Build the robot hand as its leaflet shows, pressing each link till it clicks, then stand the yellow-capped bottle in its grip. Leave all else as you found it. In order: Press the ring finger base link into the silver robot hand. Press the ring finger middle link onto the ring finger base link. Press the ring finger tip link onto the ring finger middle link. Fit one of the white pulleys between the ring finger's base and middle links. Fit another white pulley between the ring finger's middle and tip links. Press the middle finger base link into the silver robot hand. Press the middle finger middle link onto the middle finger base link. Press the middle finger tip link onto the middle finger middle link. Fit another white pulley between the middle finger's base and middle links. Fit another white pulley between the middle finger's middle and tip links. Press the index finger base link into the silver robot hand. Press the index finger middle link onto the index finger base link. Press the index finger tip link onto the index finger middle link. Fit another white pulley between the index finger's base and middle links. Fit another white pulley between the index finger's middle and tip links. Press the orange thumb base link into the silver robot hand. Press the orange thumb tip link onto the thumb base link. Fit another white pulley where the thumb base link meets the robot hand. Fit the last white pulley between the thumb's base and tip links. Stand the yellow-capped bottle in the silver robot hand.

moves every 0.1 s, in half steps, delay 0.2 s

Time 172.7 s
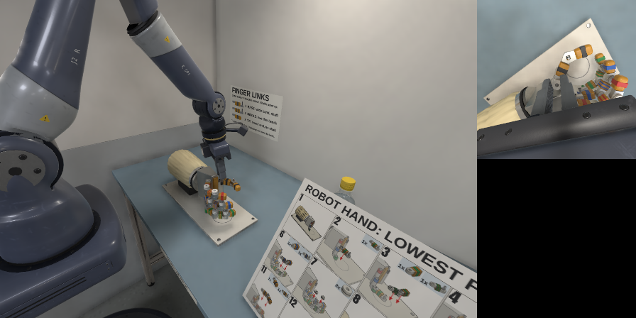C527 R489591399513599505539500408014e447463363

hold
R502500499500500500514
R502498499500500500513
hold
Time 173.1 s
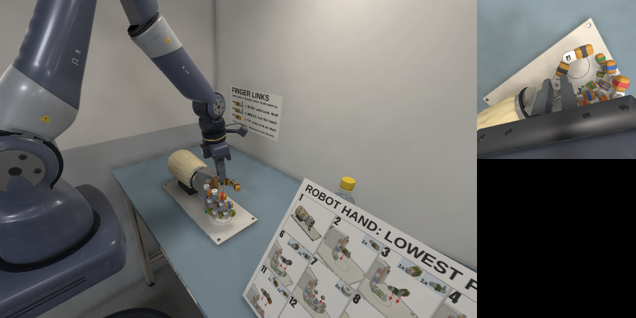C527 R489591399513599505539500408024e447463363

R499498498
R499496498
R500480500
R501464510500504500500
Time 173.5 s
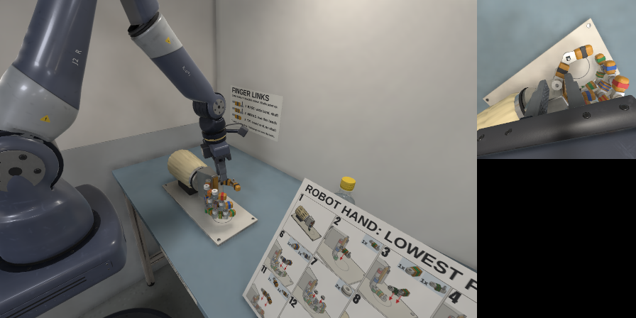C527 R489591399513599505539500408027e447462363

R503472553501512502500
R510492597503522503500
R513514616502530506500
R510524618504534507500
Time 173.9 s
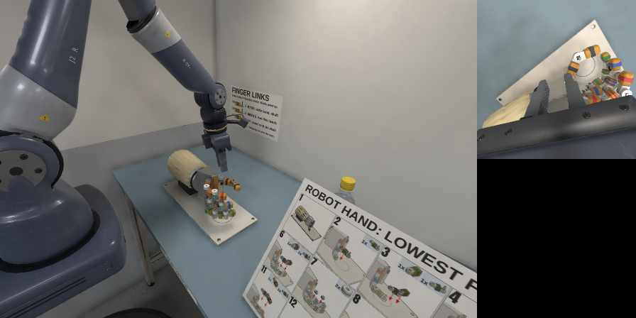C527 R490586414512599504527501404027e445464366

R503528616504538507500
R495530613504542505500
R479532611504544505500
R466532607502544506500
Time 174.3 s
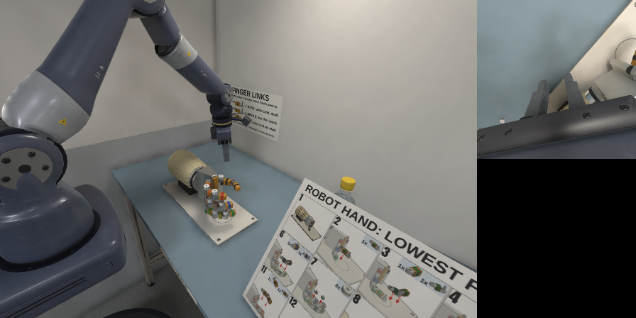C527 R490593440508600503497503400027e449477383

R453534604504544507500
R442534601504546507500
R435530593502544506500
R429530589501542504500
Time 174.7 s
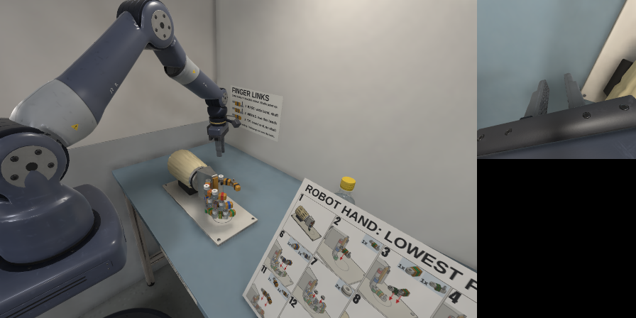C527 R478601463504600501463503407027e447491398

R425530584501538504500
R420530582501536504500
R426526570501530504500
R434522558501522504500
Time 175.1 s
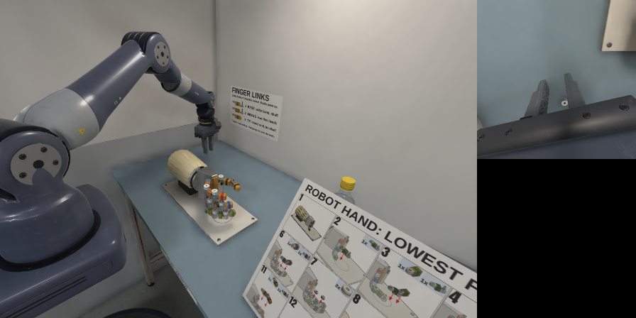C527 R463607480502600500440501420027e439506409

R453516541501514502500
R470510526501508502500
R484502512
R496500501
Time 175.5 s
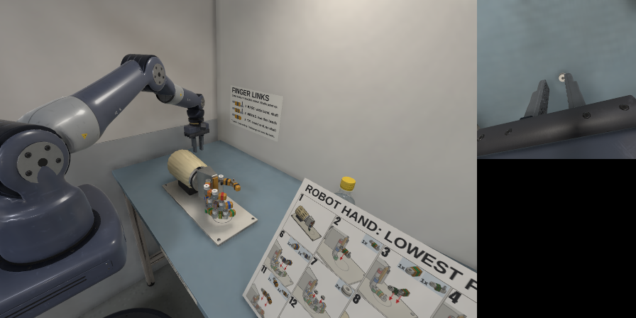C527 R452611489500600500431500428027e434517414

hold
hold
hold
hold
R500496497
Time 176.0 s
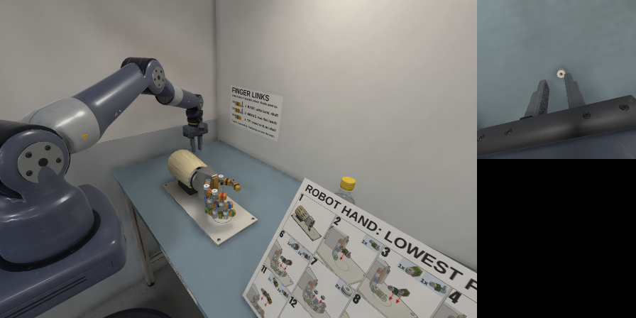C527 R451612490500600500431500428027e433517415

hold
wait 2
R493508495
R489520494
R490532495
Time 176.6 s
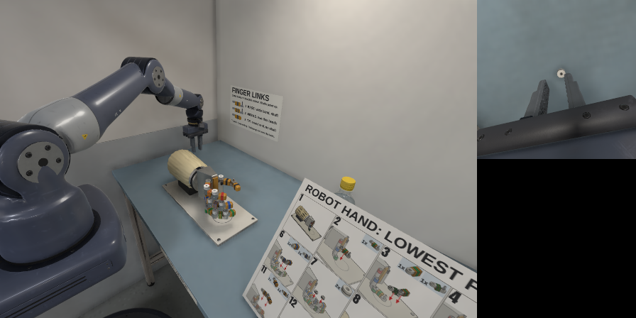C527 R451612490500600500431500428027e433517415

R496538495
R499536496
R499528496
R499516498
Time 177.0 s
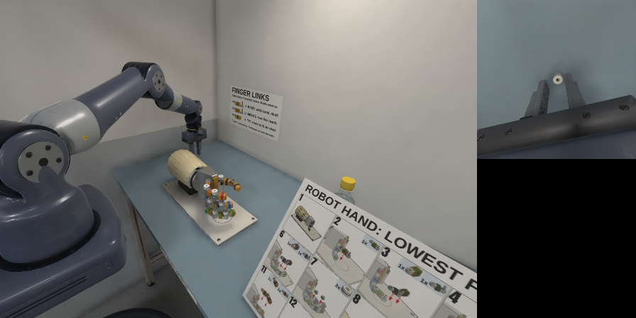C527 R450620489500600500431500428027e433521416

R500506500500500500473
R500500500
hold
hold
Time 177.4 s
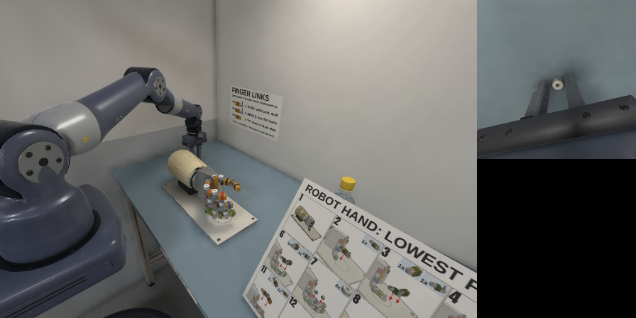C527 R450623489500600500431500428017e433524416

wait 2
R500496497
R500486497
R500474497
R499458496
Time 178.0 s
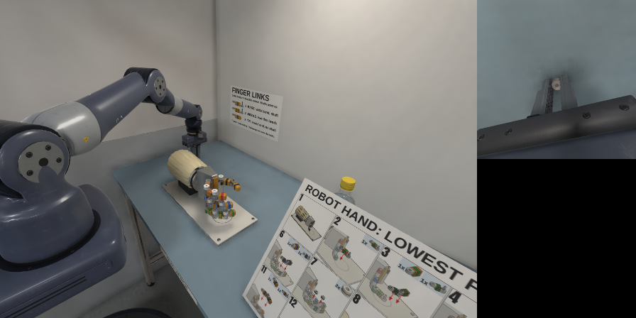C527 R450622489500600500431500428014e433523416

R499452496
R500466497
hold
hold
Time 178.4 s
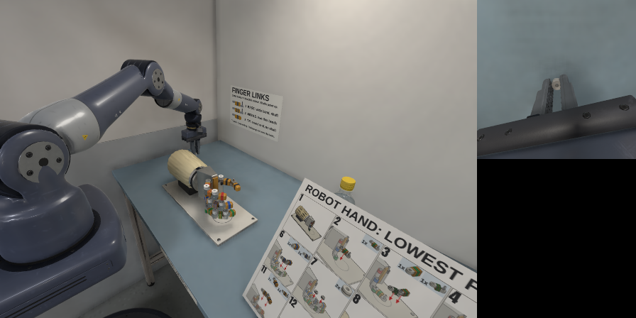C527 R450614489500600500431500428014e433517415

hold
R510478475
R523458451
R540448421
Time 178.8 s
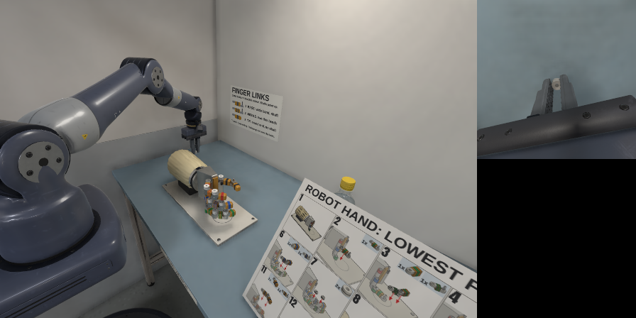C527 R450614488500600500431499428014e433514414

R551450394
R555450383
R555452383499500498500
R558456384
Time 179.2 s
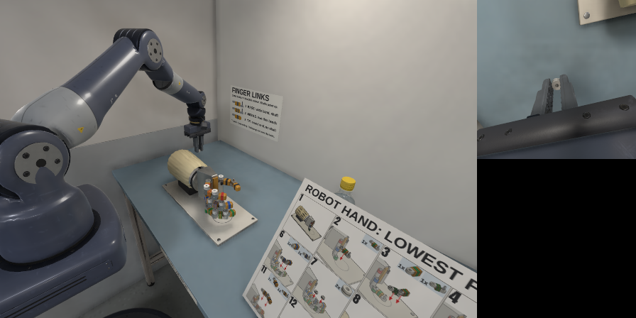C527 R460603470500600501431500428014e439492402

R559458382
R558458381
R558458381
R559462382
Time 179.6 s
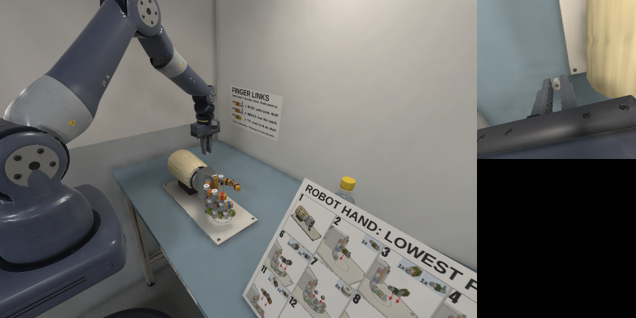C527 R473593445500600501431501428014e444476386

R560464379
R560466379
R559472382
R554486392
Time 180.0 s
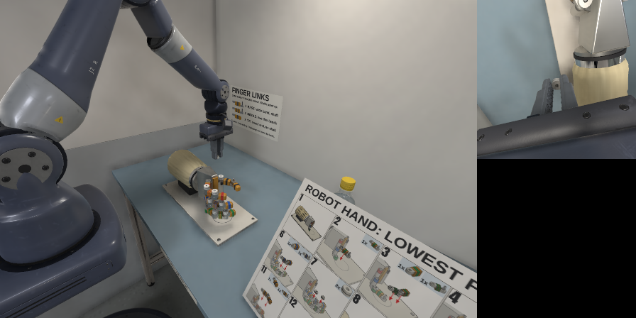C527 R486585419500600501431501428014e447466369

R548500408
R531514438
R518522466
R507516486
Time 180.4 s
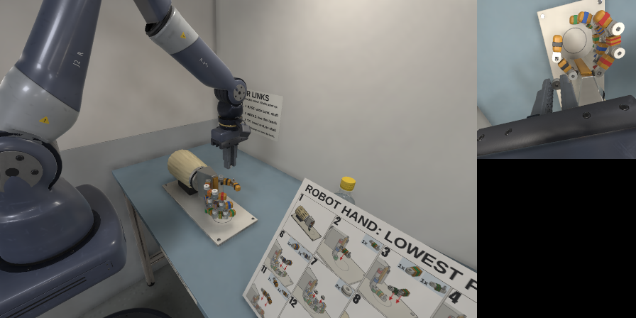C527 R497583398500600501431500428014e451464360

hold
hold
hold
hold
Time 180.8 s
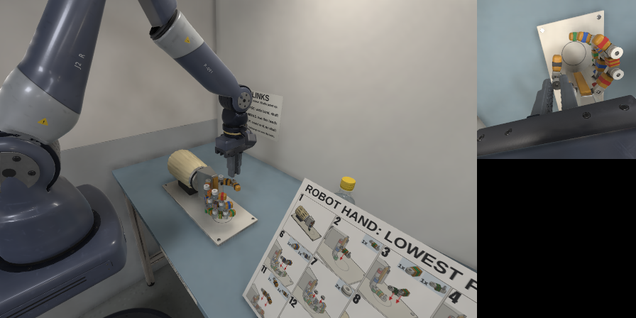C527 R498586395500600500431500428014e453465360

hold
R500500500
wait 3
R499502498
R499506498
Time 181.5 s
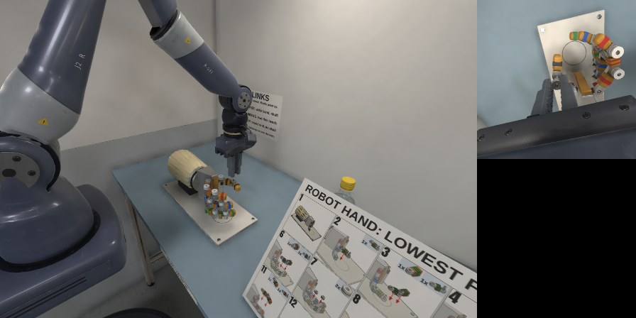C527 R499586396500600500431500428014e453465360

R502510499
R502510499
R499510498
R499510498
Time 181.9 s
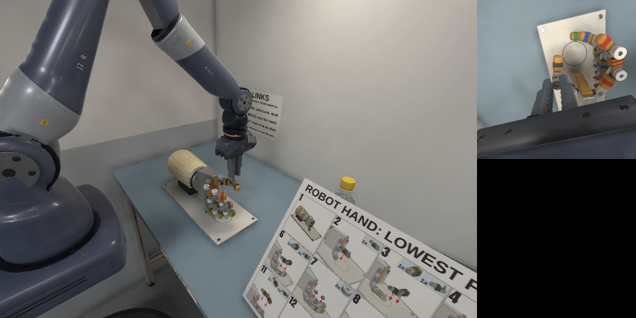C527 R499588396500600500431500428014e454466361

R499510498
R500510497
R499510498
R500510500
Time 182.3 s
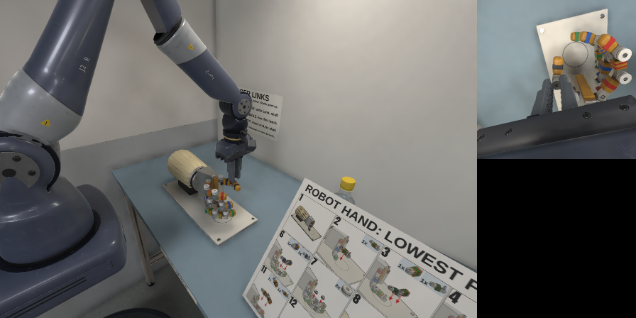C527 R499590396500600500431500428014e455467362

R500508500
hold
hold
R499504498
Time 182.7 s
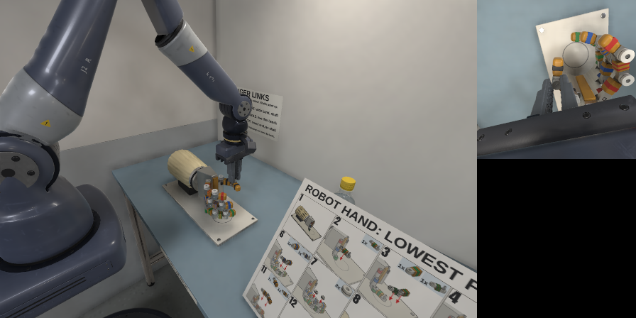C527 R499591396500600500431500428014e456467362

R499500498500500500514
R499500498500500500513
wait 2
R500494497
R503476497
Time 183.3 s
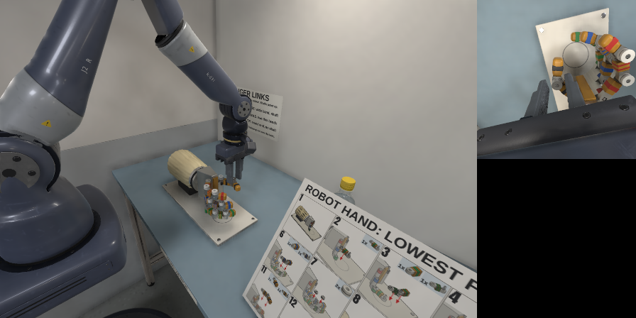C527 R499591396500600500431500428027e456467362

R512456492
R546442473
R583438455500500500523
R600442445
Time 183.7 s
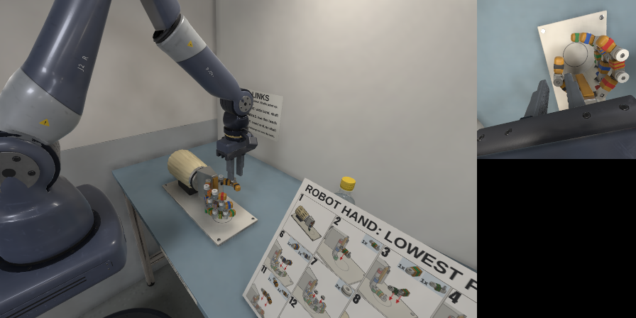C527 R501585395500600500431500428027e454465358

R603450442
R605454441
R605456441
R606458442
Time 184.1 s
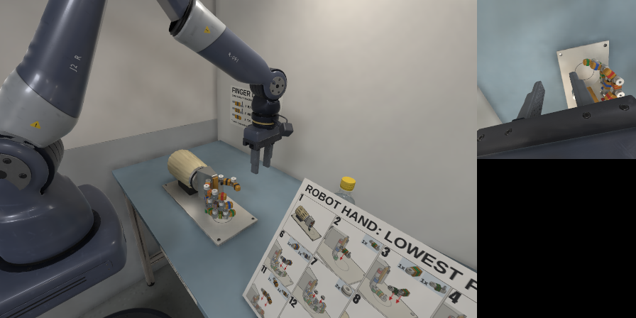C527 R524573383499600500431500428050e462467351

R608460441
R608462441
R606466442
R590478451
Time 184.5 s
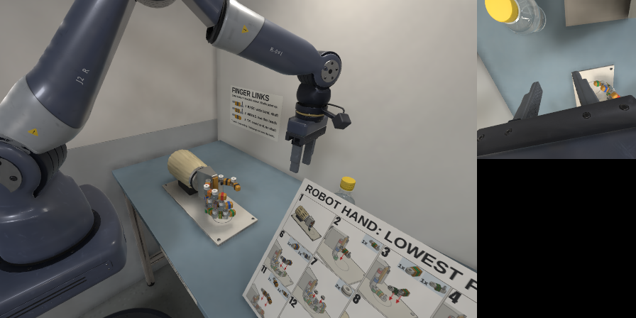C527 R548564371499600500431500428050e474476346

R569490461
R543498476
R519504489
R505504496
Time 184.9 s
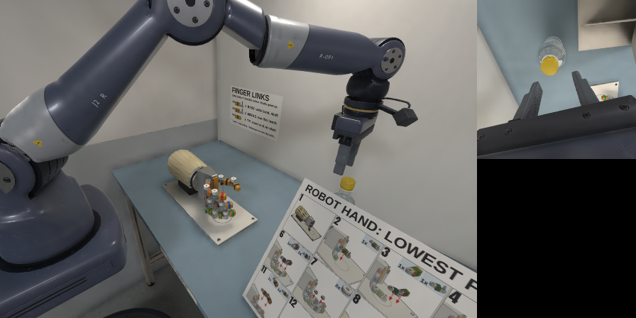C527 R566560361499600500431500428050e485488343

hold
hold
hold
hold
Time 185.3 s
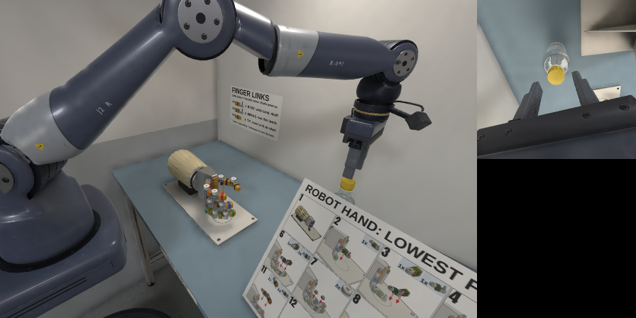C527 R568561361500600500431500428050e486489343

hold
R497498500
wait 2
R497512503
R498526504
R498534501
R497534500
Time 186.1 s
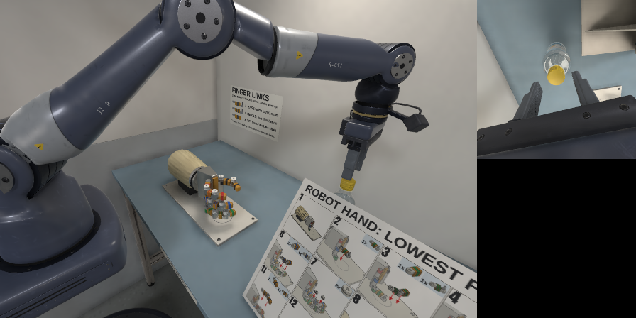C527 R568564361500600500431500428050e486490344

R497530500
R499520498
R499510498
R499504498499500498460
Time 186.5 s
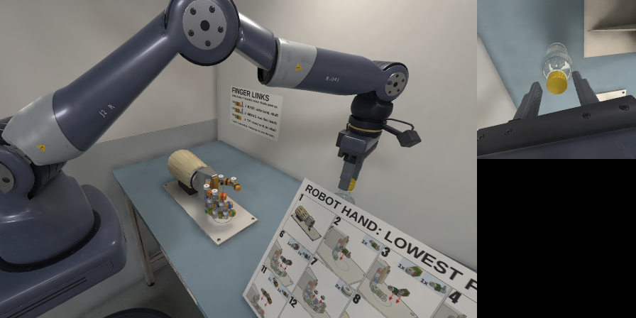C527 R568571361500600500431500428050e487491344

R497500500499500498460
R497498500500500500460
R499498498500500500460
R499498498
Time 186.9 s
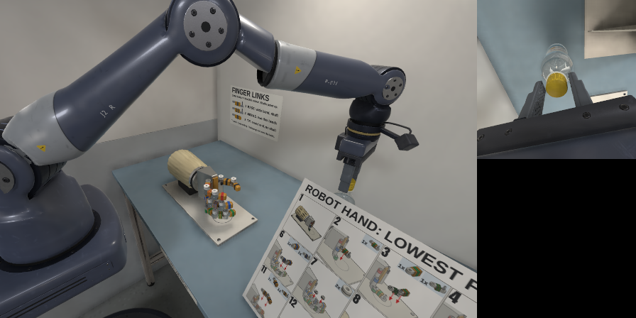C527 R568571361500600500431500428030e487492344

hold
R497496500
R497486500
R499474498
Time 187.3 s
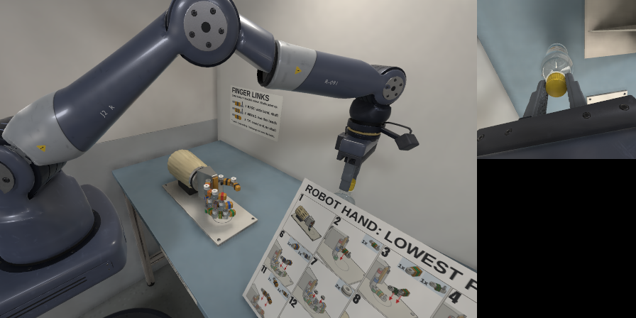C527 R568571361500600500431500428029e487491344

R499456498
R496446498
R497460500
hold
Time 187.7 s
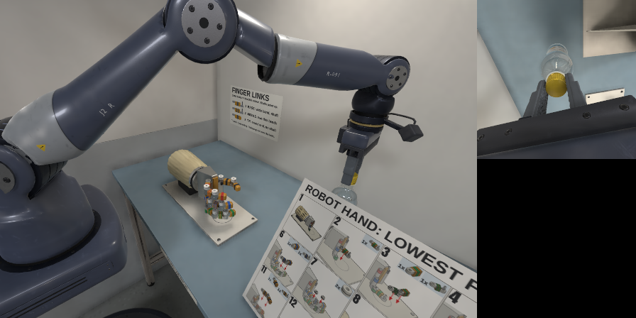C527 R568563361500600500431500428029e486489344

hold
hold
R484474503
R468452509
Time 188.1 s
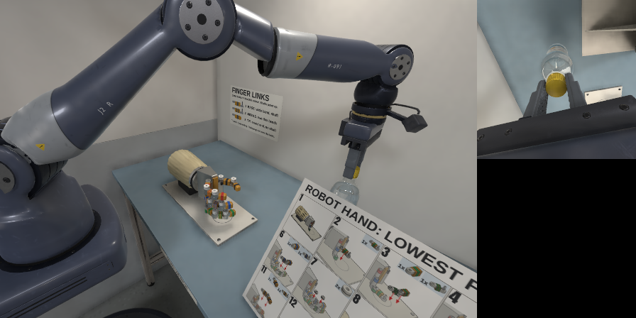C527 R568563361500600500431500428029e486489344

R442440519
R422442526
R410446531
R404452533
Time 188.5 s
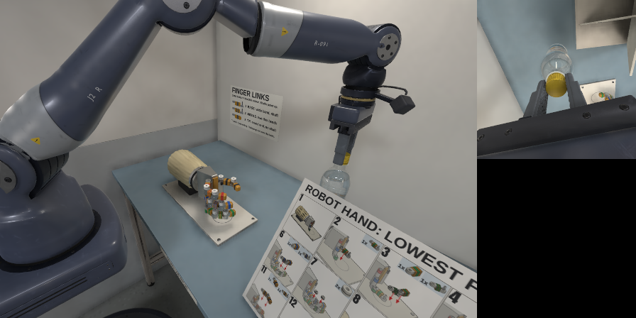C527 R557552365500600500431500428029e475477344

R403458531
R401460533
R401464533
R403466531
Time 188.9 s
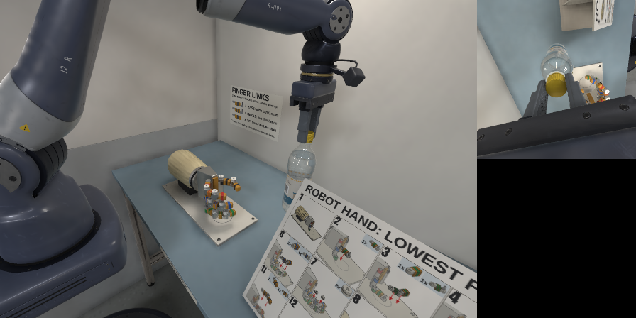C527 R533542373501600499431500428029e458462345

R401466533
R401466533501500502500
R401466533
R404466533
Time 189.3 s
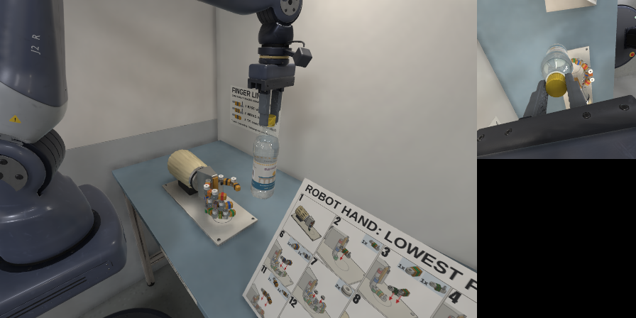C527 R511536380500600500431500428029e440454343

R413470531
R426474525
R446480517
R465486512
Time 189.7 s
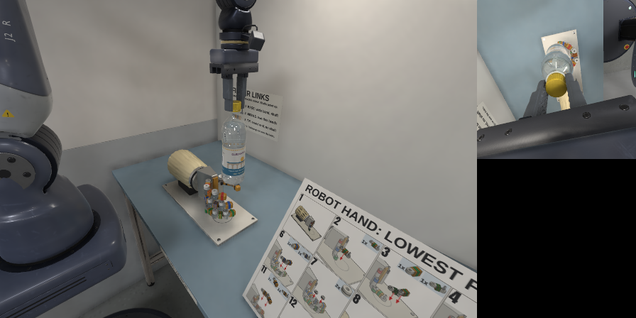C527 R495531385500600500431500428029e427450339

R483492504
hold
hold
R500496500
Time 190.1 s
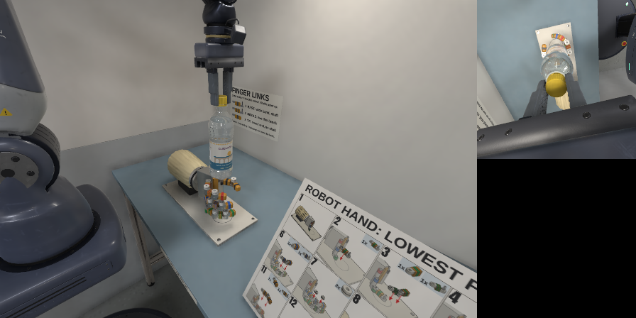C527 R490530387500600500431500428029e424449338

hold
R502498499
R503504497
R502510499
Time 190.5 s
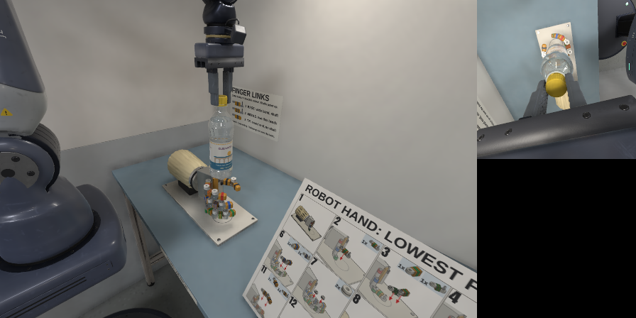C527 R490530387500600500431500428029e424449338

R499518498
R499526498
R500532497
R502538499
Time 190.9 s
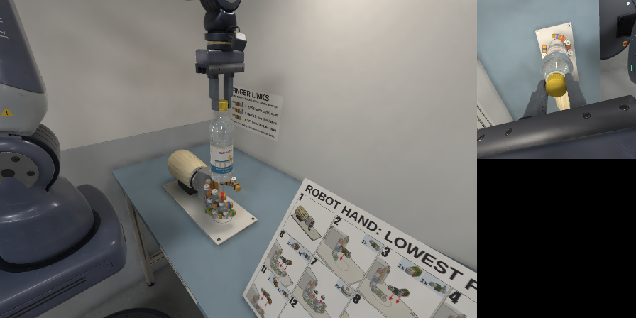C527 R490535387500600500431500428029e425450339

R500546500
R500552500
R500554497
R500556497
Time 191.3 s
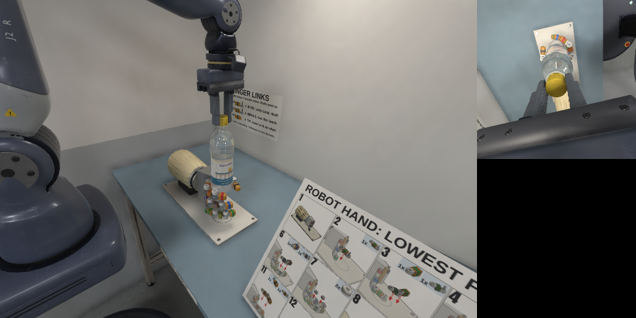C527 R490547387500600500431500428029e428451342

R499554498
R500552500
R499548498
R499540498
